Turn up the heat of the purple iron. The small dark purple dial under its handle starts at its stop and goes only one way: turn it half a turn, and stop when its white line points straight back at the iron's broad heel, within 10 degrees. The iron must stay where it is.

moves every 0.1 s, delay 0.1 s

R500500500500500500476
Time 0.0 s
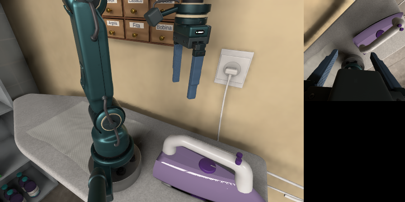C532 R516546337501600499524499403080

R504505493500503500500
R510513482500509500500
R517522470500515500500
R524528461500520500500
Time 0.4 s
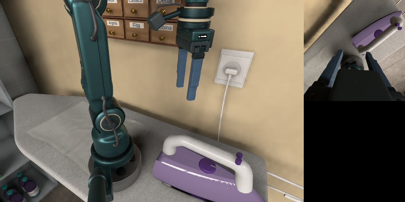C532 R517548334501600499518499402056

R527532456500523500500
R528533452500524500500
R525531455499523499500
R522526461499519499500
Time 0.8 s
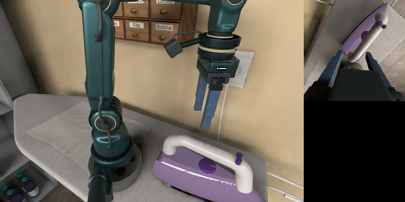C532 R526559321500600500493500400056

R515518473499513499500
R509510485
R504504494499503500500
hold
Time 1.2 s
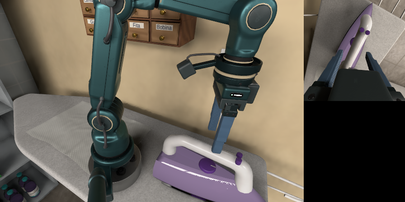C532 R530564313501600500479500402056

hold
hold
R500519500500500500495
R500537500
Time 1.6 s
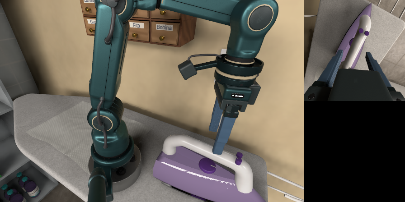C532 R531565313500600499478499402056

R499552500500501500500
R499553500
R499543500
R499529500
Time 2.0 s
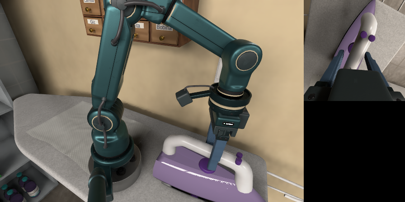C532 R531581313500600499478499403051

R499516500
hold
R500503500
hold
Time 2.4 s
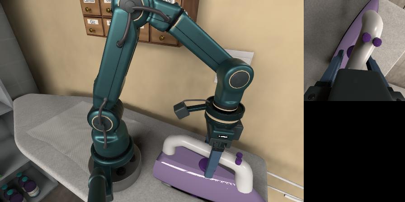C532 R530586313500600499478499403051

hold
R500500500500500500487
hold
hold
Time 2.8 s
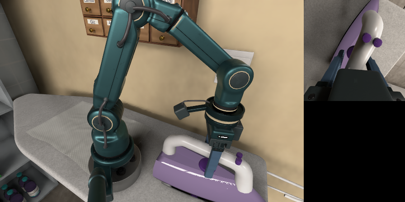C532 R530586313500600499478499403041

R500500501500500500495
hold
hold
R501500501500512500500
R501500501500524500500
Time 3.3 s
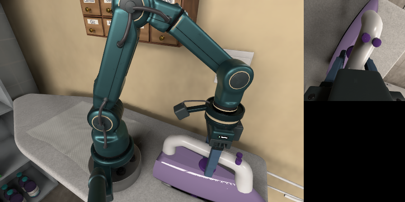C532 R530586313500600499477499403041

R501500501500536500500
R501500501500542499500
R501500501500541499500
R501500501500535500500
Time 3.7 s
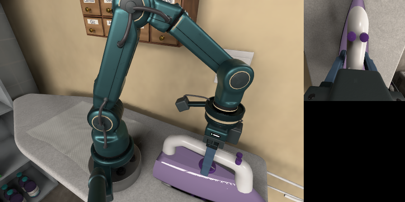C532 R531586314500600499442499419041

R500500501501523500500
R500500501501512500514
R500500501500501500510
R500500501500490500500
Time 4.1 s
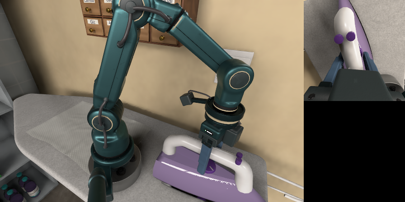C532 R531586315500600499424499436054

R500500500500470500500
R500500500500453500500
R500500500500450500500
R500500500500458500500
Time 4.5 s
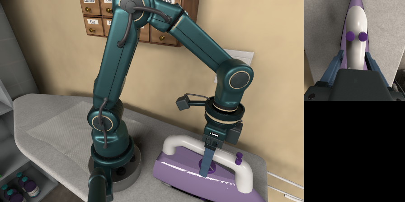C532 R531587314500600499450499414051

R500500500500474500500
R500500500500488500487
R500500500500500500500
R500500500500510500500
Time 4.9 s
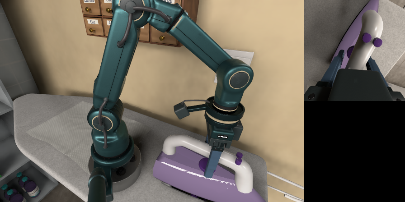C532 R530586313500600499477499403040

R501500501501530500500
R501500501501548500500
R501500501500551500496
R501500501500542499500
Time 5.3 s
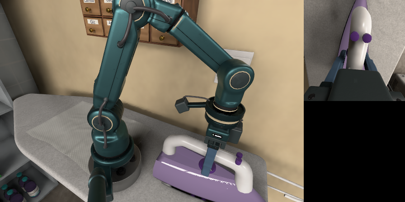C532 R530586314500600499446499416040

R500500501500527499500
R500500501500513499514
R500500501501501500510
R500500501501491500500
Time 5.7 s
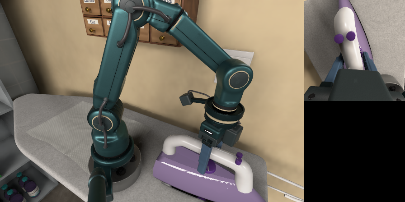C532 R531587315500600498424499435040

R500500501501471500500
R500500501500453500500
R500500500500449500500
R500500500500458500500
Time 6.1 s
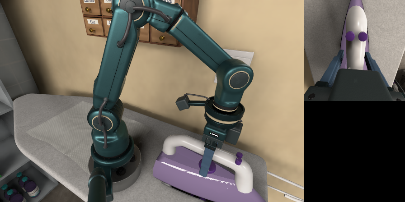C532 R531587314500600499450499414050

R500500500500474500500
R500500500500488500487
R500500500500499500500
R500500501501510500500
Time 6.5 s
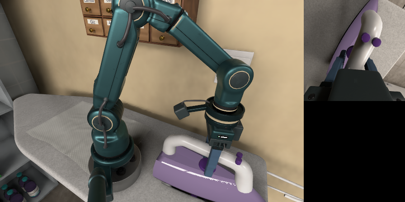C532 R530586313500600499477499403041

R501500501500530500500
R500500501500548500495
R500500501500551500500
R500500501500543500500
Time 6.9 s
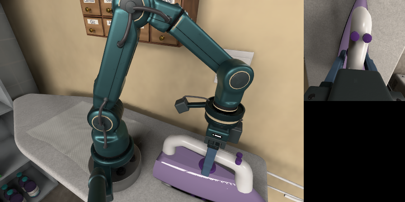C532 R531586314500600499446499416041

R500500501500527500500
R500500501500513500515
R500500501500501500510
R500500501500491500500
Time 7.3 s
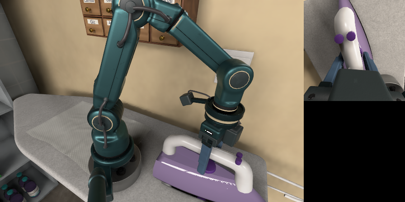C532 R531586315500600499424499435053

R500500500500471500500
R500500500500453500500
R500500500500450500500
R500500500500458500500
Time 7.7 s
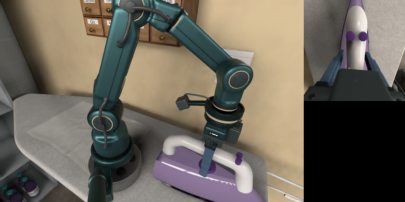C532 R531586314500600499450499413051

R500500500500474500500
R500500500500488500487
R500500500500500500500
R500500500500510500500
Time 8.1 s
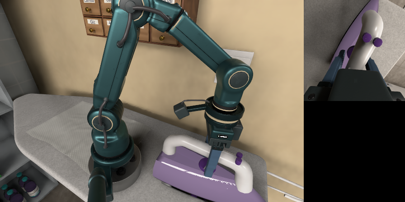C532 R530586313501600499477499403040

R500500501501530500500
R501500501501548500500
R501500501501551500496
R501500501500542500500
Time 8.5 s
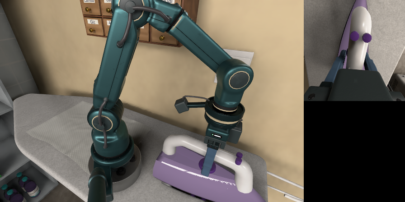C532 R530586314500600499446499416040

R500500501500526500500
R500500501500513500514
R500500501500502500510
R500500500500491500500
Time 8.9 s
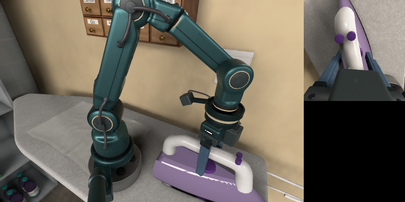C532 R531586315500600499424499435054

R500500500500471500500
R500500500500453500500
R500500500500450500500
R500500500500458500500
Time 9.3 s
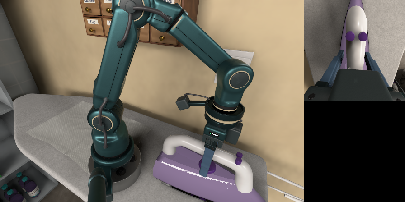C532 R531586314500600499450499414050

R500500500500474500500
R500500500500488500488
R500500500500499500500
R500501501501510500500
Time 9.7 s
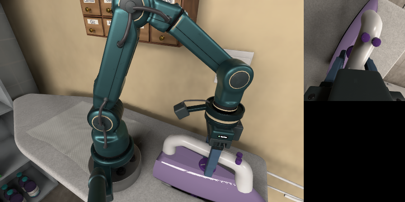C532 R530586313500600499477499403041

R501500501501530500495
R501500501501548500500
R501500501500551499500
R500500501500543499500
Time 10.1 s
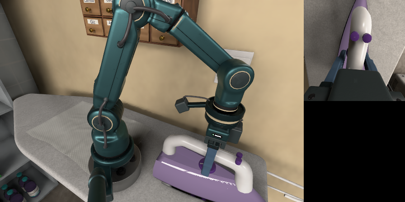C532 R530586314500600499446499416041

R500500501500526499500
hold
R500500501501505500500
hold
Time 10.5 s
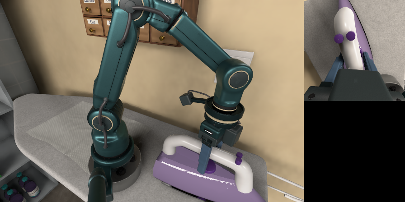C532 R531586315500600498423499436041

hold
hold
R500500500501499500539
hold
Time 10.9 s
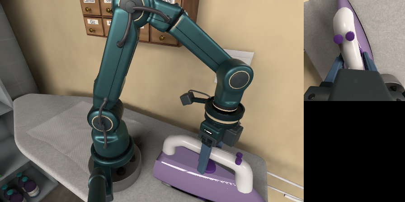C532 R531586315500600499423499437041

R500499500
R500499500500500500500
hold
R500497500
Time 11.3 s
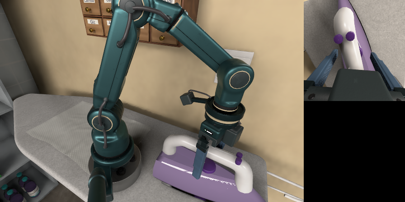C532 R531586315500600499423499436080

R500487501
R500470501
R501453501
R501439500
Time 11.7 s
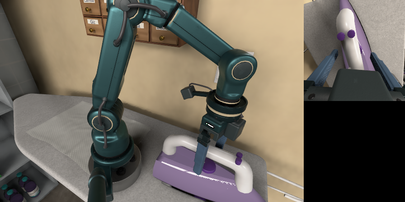C532 R531581315500600499423499436080

R500435500
R499438500
R499452500
R499471500
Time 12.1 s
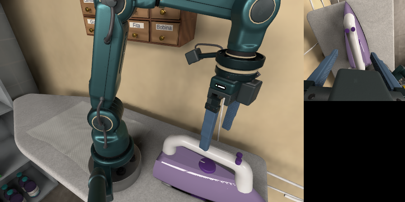C532 R531560315500600499423499436080

hold
hold
hold
hold
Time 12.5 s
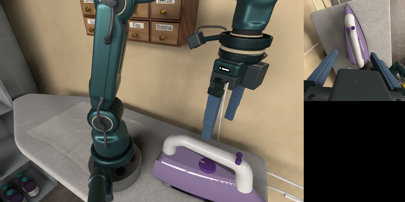C532 R531555315500600499423499436080

hold
hold
hold
hold
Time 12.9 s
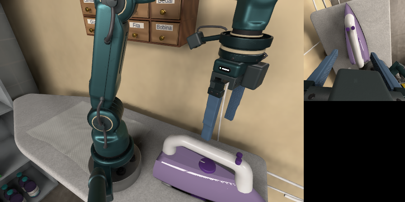C532 R531555315500600499423499436080

hold
hold
hold
hold
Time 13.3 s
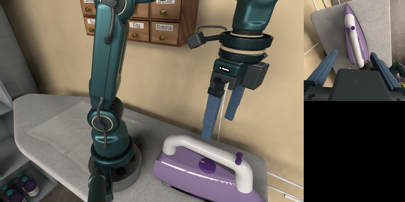C532 R531555315500600499423499436080

done
